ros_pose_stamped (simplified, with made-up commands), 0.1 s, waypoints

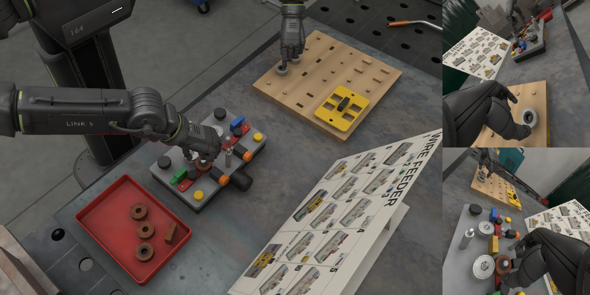R 553 -50 109, 0 0 -100, 55 83 0, 30, tips 13 10 104, 12 69 106, 5 37 62, -9 34 55, -18 33 50. L 457 348 73, 0 0 -100, -70 72 0, 30, tips 13 -10 104, 13 -69 105, 5 -37 63, -8 -34 55, -18 -33 50. Base. Camera 905 -339 778, -41 40 -82, 70 71 0
right_pose: {position: {x: 0.5533, y: -0.0496, z: 0.1094}, orientation: {x: -0.290, y: -0.957, z: 0.000, w: 0.000}}
right_gripper: {position: 0.0303}
right_thumb: {thumb_x: 0.0126, thumb_y: 0.0099, thumb_z: 0.1043}
right_index: {index_x: 0.0125, index_y: 0.0691, index_z: 0.1055}
right_middle: {middle_x: 0.0053, middle_y: 0.0365, middle_z: 0.0622}
right_ring: {ring_x: -0.0086, ring_y: 0.0340, ring_z: 0.0553}
right_little: {little_x: -0.0181, little_y: 0.0329, little_z: 0.0497}
left_pose: {position: {x: 0.4573, y: 0.3483, z: 0.0733}, orientation: {x: 0.376, y: -0.926, z: 0.000, w: 0.001}}
left_gripper: {position: 0.0303}
left_thumb: {thumb_x: 0.0128, thumb_y: -0.0100, thumb_z: 0.1045}
left_index: {index_x: 0.0125, index_y: -0.0690, index_z: 0.1054}
left_middle: {middle_x: 0.0052, middle_y: -0.0369, middle_z: 0.0625}
left_ring: {ring_x: -0.0081, ring_y: -0.0342, ring_z: 0.0549}
left_little: {little_x: -0.0177, little_y: -0.0330, little_z: 0.0499}
base: {forward: 0.0000, left: 0.0000, turn_left: 0.000}

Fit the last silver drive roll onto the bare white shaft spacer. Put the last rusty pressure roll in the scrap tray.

right_pose: {position: {x: 0.5526, y: -0.0496, z: 0.0818}, orientation: {x: -0.290, y: -0.957, z: 0.000, w: 0.000}}
right_gripper: {position: 0.0304}
right_thumb: {thumb_x: 0.0120, thumb_y: 0.0103, thumb_z: 0.1043}
right_index: {index_x: 0.0124, index_y: 0.0676, index_z: 0.1055}
right_middle: {middle_x: 0.0054, middle_y: 0.0366, middle_z: 0.0616}
right_ring: {ring_x: -0.0087, ring_y: 0.0342, ring_z: 0.0554}
right_little: {little_x: -0.0178, little_y: 0.0330, little_z: 0.0492}
left_pose: {position: {x: 0.4567, y: 0.3478, z: 0.0463}, orientation: {x: 0.371, y: -0.928, z: -0.001, w: 0.004}}
left_thumb: {thumb_x: 0.0128, thumb_y: -0.0115, thumb_z: 0.1045}
left_index: {index_x: 0.0125, index_y: -0.0676, index_z: 0.1054}
left_middle: {middle_x: 0.0052, middle_y: -0.0370, middle_z: 0.0619}
left_ring: {ring_x: -0.0081, ring_y: -0.0342, ring_z: 0.0551}
left_little: {little_x: -0.0176, little_y: -0.0330, little_z: 0.0498}
base: {forward: -0.0001, left: 0.0002, turn_left: 0.000}
